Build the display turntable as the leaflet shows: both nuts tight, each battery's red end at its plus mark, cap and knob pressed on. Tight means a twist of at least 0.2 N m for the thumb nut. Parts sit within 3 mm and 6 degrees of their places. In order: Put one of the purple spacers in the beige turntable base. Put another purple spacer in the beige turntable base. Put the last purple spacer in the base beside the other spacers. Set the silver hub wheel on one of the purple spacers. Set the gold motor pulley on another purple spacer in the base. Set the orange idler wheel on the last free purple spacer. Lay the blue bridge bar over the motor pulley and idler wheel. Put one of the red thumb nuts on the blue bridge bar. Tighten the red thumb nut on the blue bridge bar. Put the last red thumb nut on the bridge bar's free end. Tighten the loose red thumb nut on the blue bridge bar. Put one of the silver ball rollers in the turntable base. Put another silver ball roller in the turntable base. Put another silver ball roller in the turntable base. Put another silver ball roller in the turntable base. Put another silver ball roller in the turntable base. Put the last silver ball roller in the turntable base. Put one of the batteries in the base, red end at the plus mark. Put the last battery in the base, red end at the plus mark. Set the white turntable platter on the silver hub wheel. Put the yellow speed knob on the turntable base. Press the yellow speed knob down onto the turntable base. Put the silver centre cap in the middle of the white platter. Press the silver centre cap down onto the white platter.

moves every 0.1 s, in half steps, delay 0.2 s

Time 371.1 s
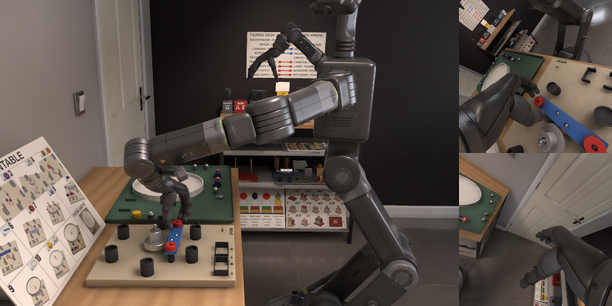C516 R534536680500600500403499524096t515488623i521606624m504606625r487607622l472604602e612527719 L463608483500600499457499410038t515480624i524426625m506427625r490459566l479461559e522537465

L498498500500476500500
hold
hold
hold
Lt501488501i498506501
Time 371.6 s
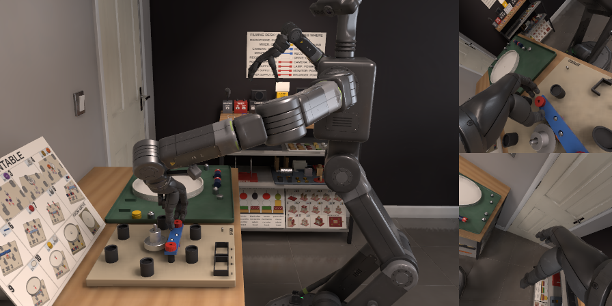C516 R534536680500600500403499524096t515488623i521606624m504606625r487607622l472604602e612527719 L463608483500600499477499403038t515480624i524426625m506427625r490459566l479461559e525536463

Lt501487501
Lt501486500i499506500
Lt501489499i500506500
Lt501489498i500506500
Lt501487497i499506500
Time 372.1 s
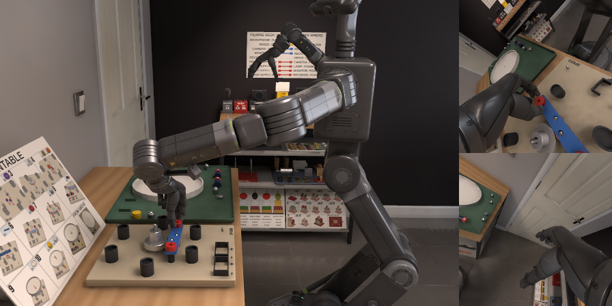C516 R534536680500600500403499524096t515488623i521606624m504606625r487607622l472604602e612527719 L463607483500600499476499403022t516467625i522434626m506427625r490459566l479461559e525536463

Lt502487497i499506500
Lt502485495i499506499
Li499507499
Lt503487495i499509498
hold
Lt503490497i500509498
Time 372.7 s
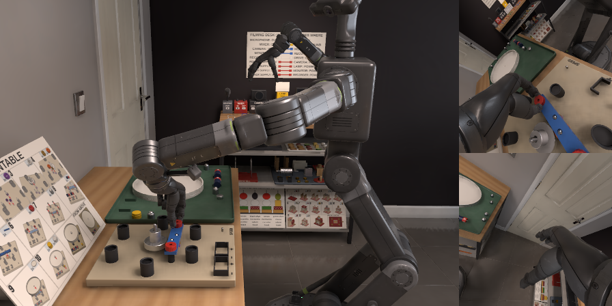C516 R534536680500600501403499524096t515488623i521606624m504606625r487607622l472604602e612527719 L463608483500600499477499403018t514465624i521437627m506427625r490459566l479461559e525536462

Lt503489497
L501500506500504500500t503490497
L501500504500512500500t503488497e489494506
Re496504501 L501500504500520500500t503488497
L501498504500526500500t503490498
L499500506500528500500t503493498
L499502504500526500500t503492498
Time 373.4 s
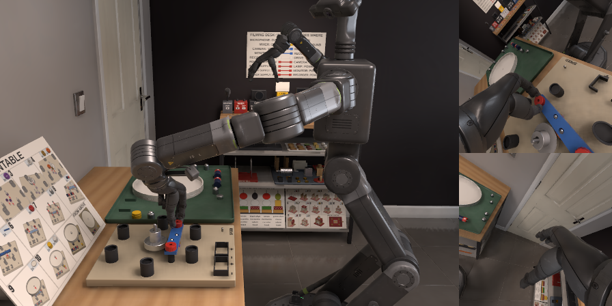C516 R534536680500600501403499524096t515488623i521606624m504606625r487607622l472604602e611527719 L463607483500600499467499405018t514465625i522437628m506427625r490460566l479461559e522535465

L501502504500518500500t502492498
L500502502498510500500
hold
Lt502489497
Lt502490497
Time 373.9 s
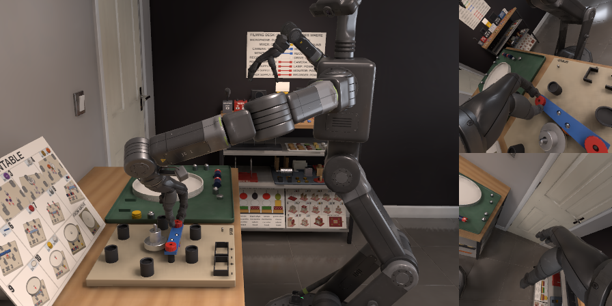C516 R534536680500600500403499524096t515488623i521606624m504606625r487607622l472604602e611527719 L462607484499600498453498412019t515467625i522438627m506427625r490460566l479461559e519535467

Lt502489497
hold
Lt502490497
L501502504502510500500t502492498
L501502504502520500500t502494498
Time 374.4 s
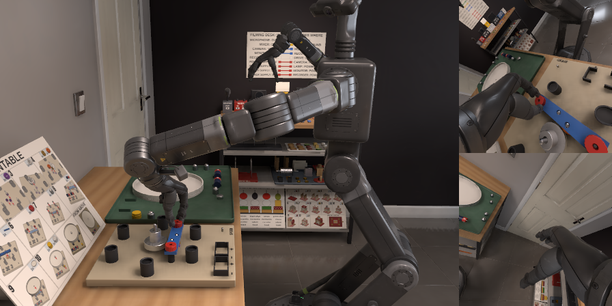C516 R534536680499600500403499524096t515488623i521606624m504606625r487607622l472604602e611527719 L462607483500600498453498412019t515466625i522438628m506427625r490460566l479461559e519535467

L501502504500526500500t502494499
L501502504498528500500
L500502502500528500500t502492498
L500502500500524498500t502489498
L500502500500514498500
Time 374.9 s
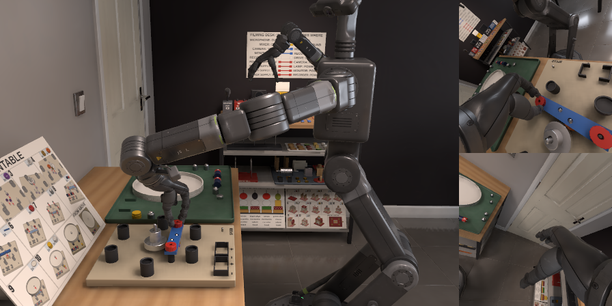C516 R534536680500600500403499524096t515488623i521606624m504606625r487607622l472604602e611527719 L463607484499600498437498423020t515469625i522439627m506427625r490460566l479461559e516536470

Lt502489497
hold
L504502497500500500500t503493498
hold
Lt505493498
Lt504494499
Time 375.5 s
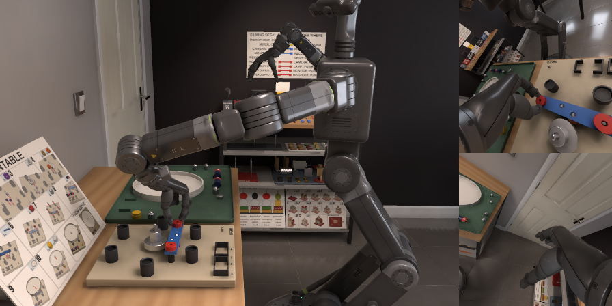C516 R534536680500600500403499524096t515488623i521606624m504606625r487607622l472604602e611527719 L462607484500600499430499429018t513466625i522439627m506427625r490460566l479461559e514536472

Lt502508500i503491499m500506500
Lt501515499i502488497m500501500
L504500497t501515499i502486497m500497500
Lt500509500i500492499
Lt500502500i500498501
hold
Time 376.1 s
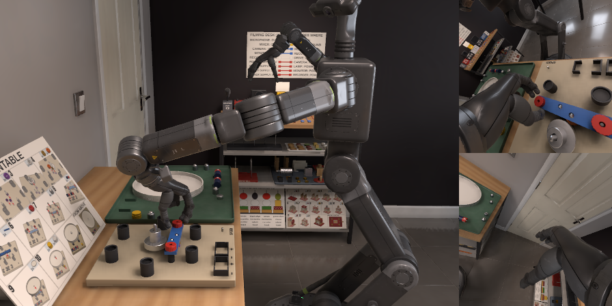C516 R534536680500600500403499524096t515488623i521606624m504606625r487607622l472604602e611527719 L463608484500600499430499429041t515481624i524425624m506426625r490460566l479461559e514536472

hold
hold
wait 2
L500498500500492500500
L502496500500480500500
L502496500500464500500
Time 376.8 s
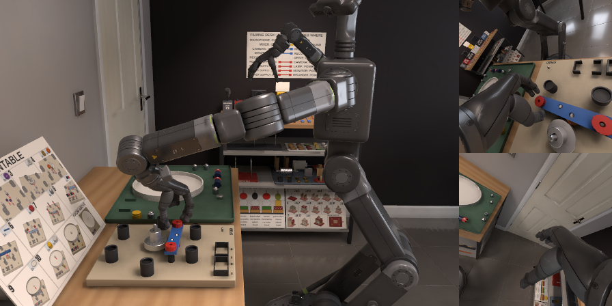C516 R534536680500600500403499524096t515488623i521606624m504606625r487607622l472604602e611527719 L463608484500600499431499427040t515481624i524426626m506425625r490460566l479461559e515536471

L504496497500450500500
L504496499500440500500
L504498499500434500500
L502498500500434502500
L502498498500436502500
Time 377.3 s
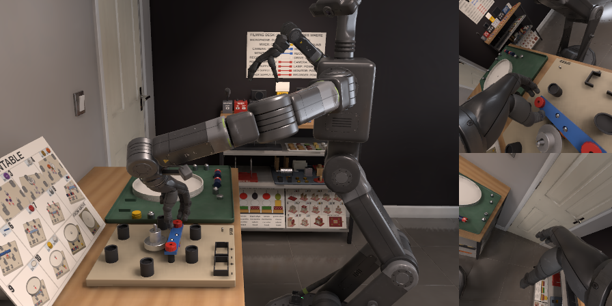C516 R534536680500600500403499524096t515488623i521606624m504606625r487607622l472604602e611527719 L463607483501600498470499405040t515481624i524426626m506425625r490460566l479461559e524536463

L500498500500436502500
L500498500500436500500
L500498502500436500500
L500498502500436500500
L500498502500434502500
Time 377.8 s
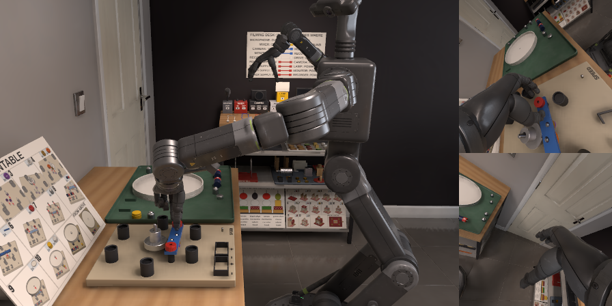C516 R534536680500600500403499524096t515488623i521606624m504606625r487607622l472604602e611527719 L464607483501600498527498404040t515481624i524426626m506425625r490460566l479461559e538533455

L500498500500436502500
L500498500500436500500
L500498500500436500500
L500500502500436500500
L500500502500438500500
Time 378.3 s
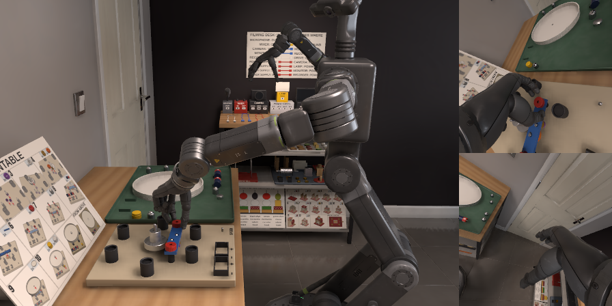C516 R534536680499600500403499524096t515488623i521606624m504606625r487607622l472604602e611527719 L464607483502600499576498435040t515481624i524426626m506425625r490460566l479461559e550530450

L498498502500440500500
L498498500500440500500
L498500500500440500500
L498500500500436500500
L498498500500436502500
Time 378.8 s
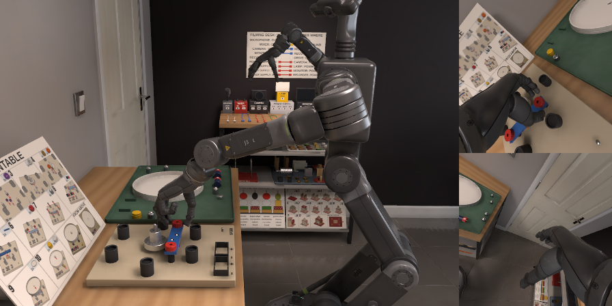C516 R534536680499600500403499524096t515488623i521606624m504606625r487607622l472604602e611527719 L465607483502600500599498483040t515481624i524426626m506425625r490460566l479461559e554529449

L496498501500434502500
L498498500500434500500
L498498502500434500500
L498500502500434500500
L498500502498434500500
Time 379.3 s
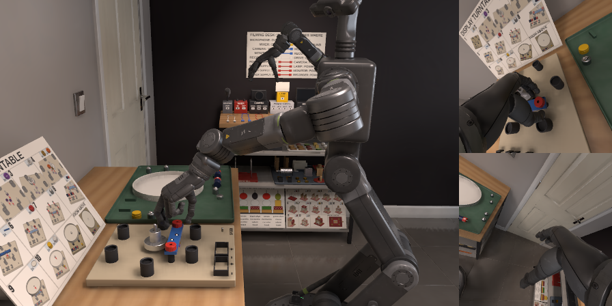C516 R534536680499600500403499524096t515488623i521606624m504606625r487607622l472604602e611527719 L465607483501600502592499540040t515481624i524426626m506425625r490460566l479461559e549531451

L498498500498434498500e447508520
Re500500500 L498500502500434498500
L498502502500438500500e446504524
L500506502500450498500
L498498500500464500500
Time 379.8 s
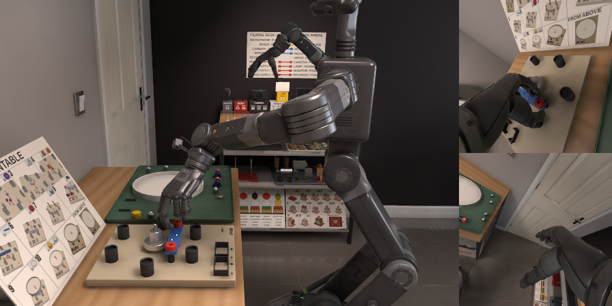C516 R534537680500600500403500524096t515488623i521606624m504606625r487607622l472604602e611527719 L465608484500600502554499584040t515481624i524426626m506425625r490459566l479461559e536534456

L502502500500480498500
hold
hold
Li500501500
Lt500495500i500506500m500505500
hold
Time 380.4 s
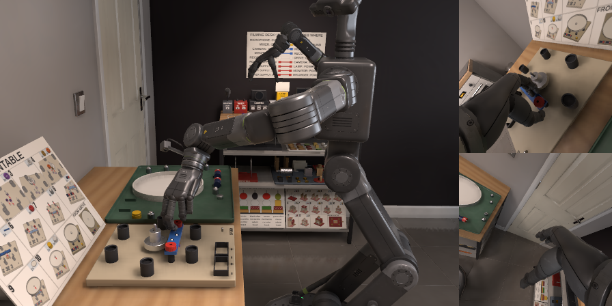C516 R534536680499600500403499524096t515488623i521606624m504606625r487607622l472604602e612527719 L465608484500600501539499592040t515481624i524426626m506425625r490459566l479461559e532534458

Li500506500m500505500
Lt500497500i500506500m500505500
Lt500497500i500506500m500505500
Lt500497500i500506500m500505500
Lt500497500i500501499m500505500
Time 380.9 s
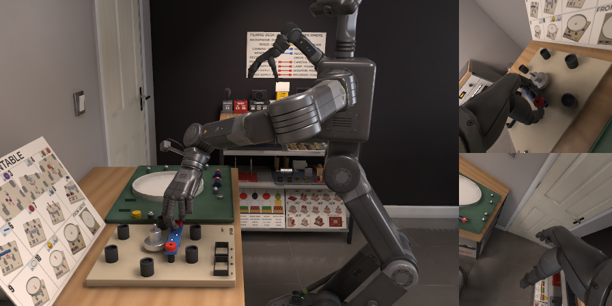C516 R534536680500600500403499524096t515488623i521606624m504606625r487607622l472604602e612527719 L465608484500600501540499592026t515475624i524435626m506433625r490459566l479461559e532534458

Lt500496500m500505500
Lt500496500i500499500m500502500
Lt500495499i499504500m500503499
Lt501484495i498510498m500508496r500500498l500500498
Lt502474490i498514495m499513493r500500497
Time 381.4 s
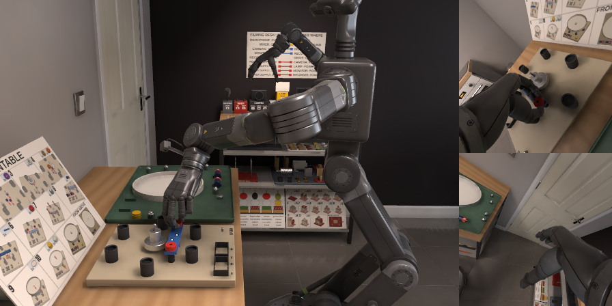C516 R534536680499600500403499524096t515488623i521606624m504606625r487607622l472604602e612527719 L465608484500600501540499592020t515472624i524436625m506437626r490459566l479461559e532534458

Lt501481493i499510496m499510495r500500497l501500497
Lt501482494m500509496r500500497
Lr500500497l501500498
Lr500500497l500500498
Lt501481494i498510497r500500497l500500498
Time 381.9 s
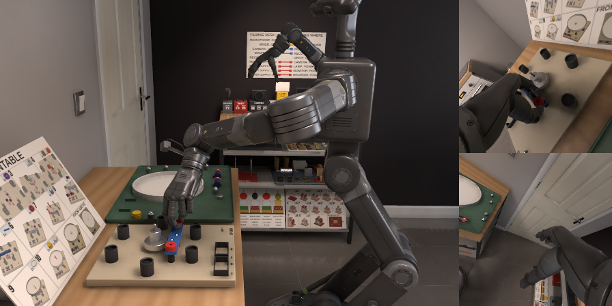C516 R534536680500600500403499524096t515488623i521606624m504606625r487607622l472604602e612527719 L465608484500600501540499592017t516470624i524438625m506438625r490459561l480461556e532534458

Lt501478492i497511496m499511495l500500498
Lt502475491i497513496m499512495r500499497l500500498
Lt502474490i498514495l500499498
Lt501482494i499510497m500509497
L500498502500502500500m500508497r500499499l500499499
L498498502500508500500l500499499
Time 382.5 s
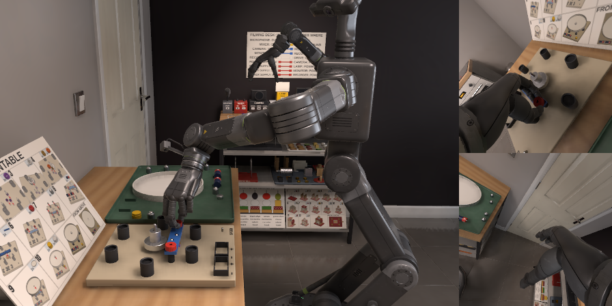C516 R534536680499600500403499524096t515488623i521606624m504606625r487607622l472604602e612527719 L465608484500600501540499592016t516470624i524439625m506439625r490459557l479460552e532534458

L498498500500516500500t501481494m500509496r499499499
L498498500500524500500t501478492i498512496m500511495r499499499
L498498500500532500500t501475490i497513495m500512494l500499500
L498498500500536500500t500473490i497514495
L496498503500536500500
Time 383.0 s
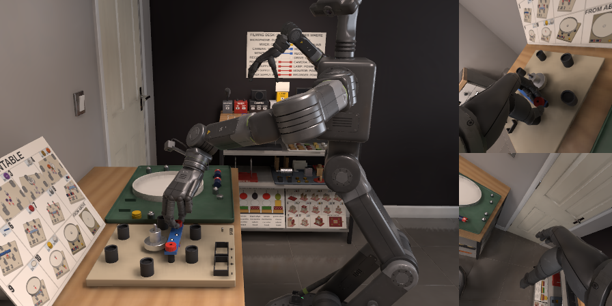C516 R534536680499600500403499524096t515488623i521606624m504606625r487607622l472604602e611527719 L465608483500600501554499584017t517470624i524438625m506439625r490457556l478458551e535534456

L496498503500536500500m500510495
L496498503502534502500t502474490i498515495m500512495
L495498505502534502500
L493498505500536500500
L493498507500536500500
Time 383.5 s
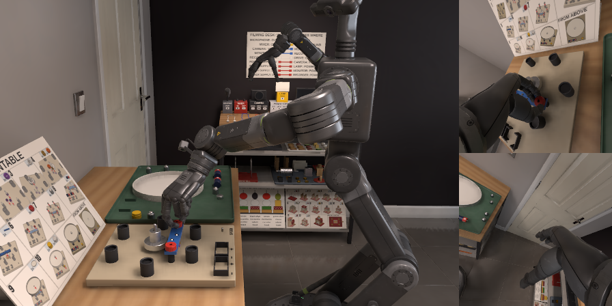C516 R535536680499600500403499524096t515488623i521606624m504606625r487607622l472604602e611527719 L465608483501600501577499564012t519468624i523439625m506442624r489457556l479458551e543532453

L493498507502536502500t497473489i498517494m500511495
L495498507502536502500i498517494m500508497
L496498509502536500500t499473489m500509496
L494498509502528500500i497518493m500509496
L496498509502520502500t502473489m500508496
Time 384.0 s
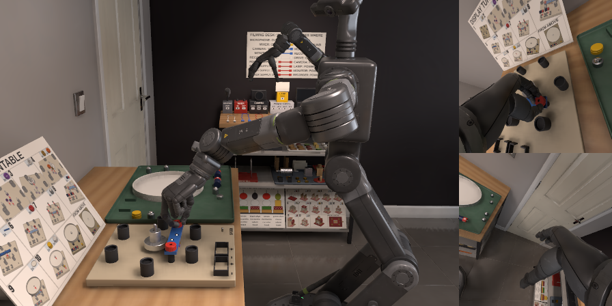C516 R535536680499600501403499524096t515488623i521606624m504606625r487607622l472604602e611527719 L465608482501600500593499538008t517466623i524439626m506447623r489457556l479458551e549531451

L496498511502512502500m500507496
hold
hold
L494498511502510500500
L494498511502518500500
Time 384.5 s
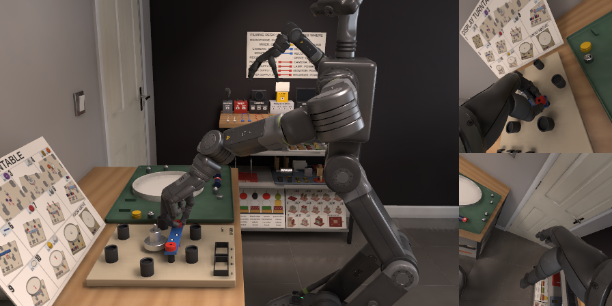C516 R534536680499600501403499524096t515488623i521606624m504606625r487607622l472604602e611527719 L465608482501600500596499529008t519466624i523439626m506449622r489457556l479458551e551530450

L494498511502524500500
L494496511502526500500i498519493m499505497
L494496513500526500500
L496498511500522502500
L496498511502516502500t497472488m500501500
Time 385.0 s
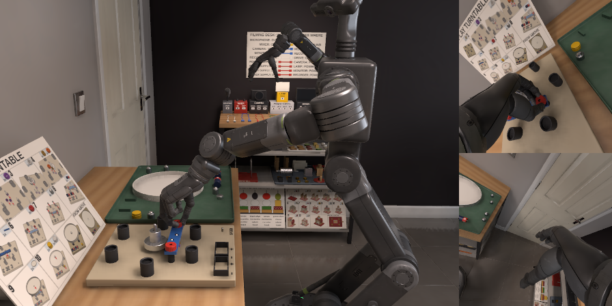C516 R534536680499600501403499524096t515488623i521606624m504606625r487607622l472604602e611527719 L465608482502600500599498511006t521466624i524439626m505451621r489457556l479458551e553530450

hold
Lm500498501
hold
hold
L496498513502510500500
L498498513502518500500
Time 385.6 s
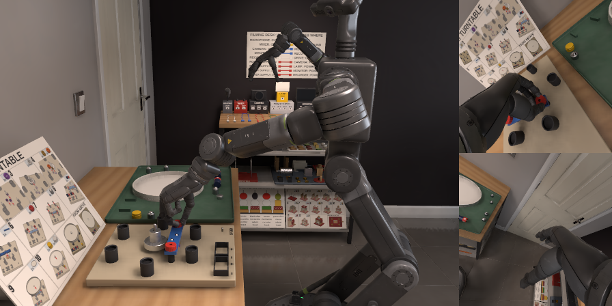C516 R535536680499600501403499524096t515488623i521606624m504606625r487607622l472604602e611527719 L465608481501600500600499506006t521466624i524439626m505452620r489457556l479458551e553529449

L498500511500522500500
L496500511500522500500t496473488
L498500511502518500500e502508500
Re496502501 L498500511502514500500
Lm501498502
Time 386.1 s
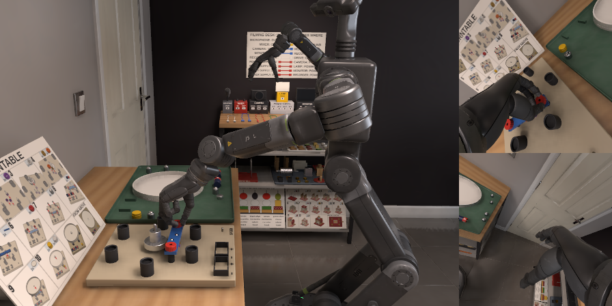C516 R535536680499600501403499524096t515488623i521606624m504606625r487607622l472604602e611527719 L465608481501600500600499491006t521466624i525438626m505452621r489457556l479458551e554529449

Lt503473489i495522493m500506498
Lt509476490i495522492m500507497
Lt508481492
Lt508479492i495522492
hold
hold
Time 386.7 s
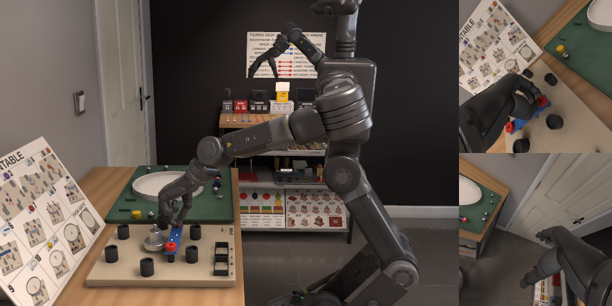C516 R534536680500600501403499524096t515488623i521606624m504606625r487607622l472604602e611527719 L464607481500600500599500488000t510457621i525440627m506452622r489457556l478458551e554529449

L500504510t507483492i497519492m499505497r500500501
Lt506498499i499505497m500493501r501501504l500501501
Lt505516502i500492498m501482502r501502509l500502504
Lt505522503i500486499m501477503r500501506l500502505
L500506510t506524503i500487499m500478503r500501506l500501505
L501506508t508521502i499493499m500490501l500501504
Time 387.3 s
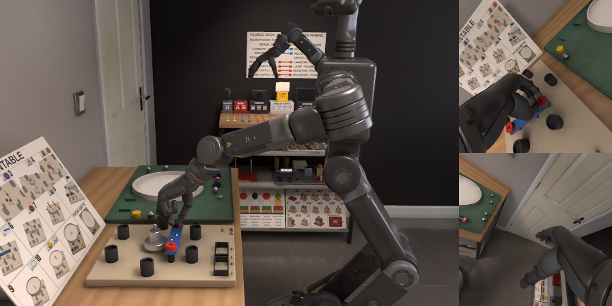C516 R535536680499600501403499524096t515488623i521606624m504606625r487607622l472604602e611527719 L464607482500600500599500487017t510466622i525433626m507435624r490459563l478460555e554529449

L501502504t503508501i499499500m500498501l500501503
Lt499499500m500501500
Lt498495500
L498500502
hold
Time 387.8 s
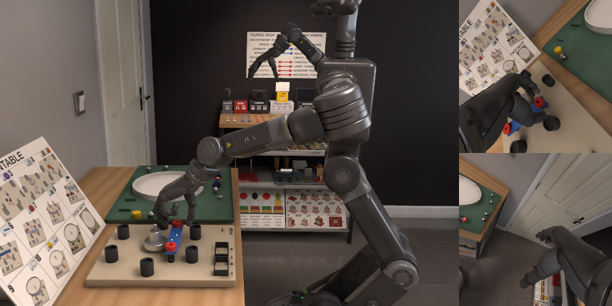C516 R534536680499600500403499524096t515488623i521606624m504606625r487607622l472604602e611527719 L465608483501600501599499487040t515482624i524426626m506426625r490460566l478461559e554529449

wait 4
L498500502
hold
hold
hold
Lt500496500i500506500m500505500
hold
Lt500496500i500506500m500505500
Lt500496500i500506500m500505500
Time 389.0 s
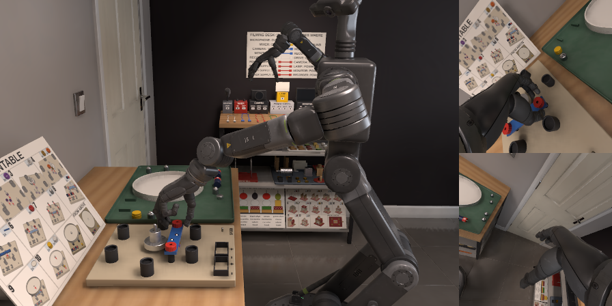C516 R534536680499600500403499524096t515488623i521606624m504606625r487607622l472604602e611527719 L464608483501600501599499487031t515477624i524431626m506430625r490460566l478461559e554529449

Lt500496500i500506500m500505500
Lt500496500i500506500m500505500
Lt500496500i500506500m500505500
Lt499500500i499501499m500505500
Lt500493498i499506498m500503499
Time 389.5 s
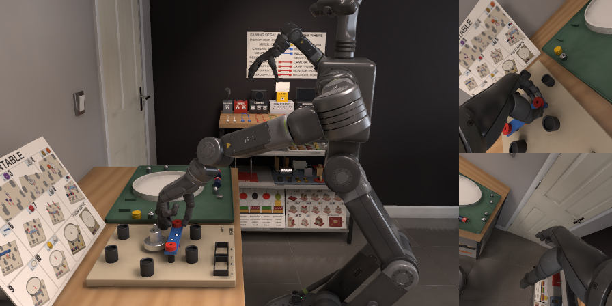C516 R534536680499600500403499524096t515488623i521606624m504606625r487607622l472604602e611527719 L464608483501600501599499487020t515473625i525438626m506437626r490460566l478461559e554529449

Lt502478493i498512496m499509496r500500498l501500498
Lt503471489i497516494m499512493r500500497
Lr500500497l501499497
Lt503474490i497513495m500512494r500500497
Lt503477491m500512495r500500497l500500498
